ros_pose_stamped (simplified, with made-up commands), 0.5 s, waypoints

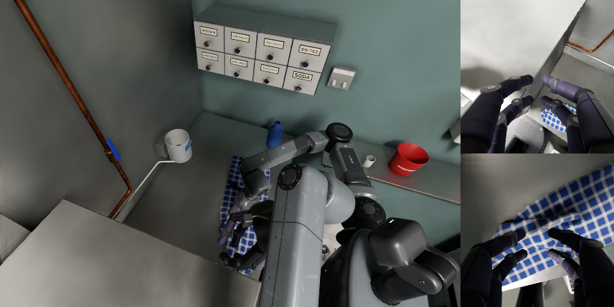R 479 -233 109, 21 -5 -98, -24 -97 -1, 40, tips 22 -30 176, 22 30 176, -22 30 176, -22 -30 176. L 420 60 497, 56 32 -77, 50 -87 0, 14, tips 22 16 176, 22 -17 176, -22 -16 176, -22 16 176. Camera 364 235 1078, 22 -60 -77, -93 -36 1
right_pose: {position: {x: 0.4792, y: -0.2326, z: 0.1090}, orientation: {x: 0.987, y: -0.123, z: 0.108, w: 0.011}}
right_gripper: {position: 0.0403}
right_thumb: {thumb_x: 0.0222, thumb_y: -0.0297, thumb_z: 0.1759}
right_index: {index_x: 0.0221, index_y: 0.0298, index_z: 0.1762}
right_middle: {middle_x: -0.0221, middle_y: 0.0299, middle_z: 0.1759}
right_ring: {ring_x: -0.0221, ring_y: -0.0296, ring_z: 0.1761}
left_pose: {position: {x: 0.4199, y: 0.0604, z: 0.4969}, orientation: {x: -0.908, y: -0.244, z: -0.330, w: 0.089}}
left_gripper: {position: 0.0143}
left_thumb: {thumb_x: 0.0221, thumb_y: 0.0165, thumb_z: 0.1757}
left_index: {index_x: 0.0221, index_y: -0.0170, index_z: 0.1760}
left_middle: {middle_x: -0.0221, middle_y: -0.0160, middle_z: 0.1757}
left_ring: {ring_x: -0.0221, ring_y: 0.0160, ring_z: 0.1757}

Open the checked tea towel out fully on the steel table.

right_pose: {position: {x: 0.5034, y: -0.3477, z: 0.0787}, orientation: {x: 0.920, y: -0.351, z: 0.162, w: 0.064}}
right_gripper: {position: 0.0405}
right_thumb: {thumb_x: 0.0222, thumb_y: -0.0300, thumb_z: 0.1758}
right_index: {index_x: 0.0221, index_y: 0.0300, index_z: 0.1764}
right_middle: {middle_x: -0.0221, middle_y: 0.0297, middle_z: 0.1759}
right_ring: {ring_x: -0.0221, ring_y: -0.0293, ring_z: 0.1760}
left_pose: {position: {x: 0.4198, y: 0.0603, z: 0.4970}, orientation: {x: -0.908, y: -0.244, z: -0.330, w: 0.089}}
left_gripper: {position: 0.0145}
left_thumb: {thumb_x: 0.0221, thumb_y: 0.0163, thumb_z: 0.1752}
left_index: {index_x: 0.0221, index_y: -0.0171, index_z: 0.1757}
left_middle: {middle_x: -0.0221, middle_y: -0.0164, middle_z: 0.1758}
left_ring: {ring_x: -0.0221, ring_y: 0.0164, ring_z: 0.1758}
